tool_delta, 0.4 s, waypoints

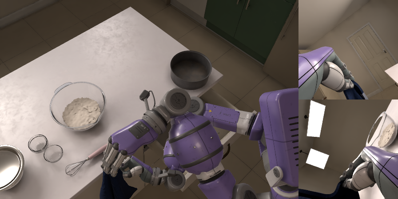R -120 944 344, -86 -26 -45, -47 4 88, 0, tips 13 39 125, 26 46 124, 5 52 126, -10 43 55. L -100 649 257, -51 72 -46, 51 69 51, 0, tips 13 -40 125, 20 -49 125, 3 -50 126, -12 -47 122. Camera 2047, 0 82 57, 100 0 0

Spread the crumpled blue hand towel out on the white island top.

R549552481503510499500t505530487i494490495m500485491r500499500 L506515487496515511501t505472488i499517492m502509495r500499500
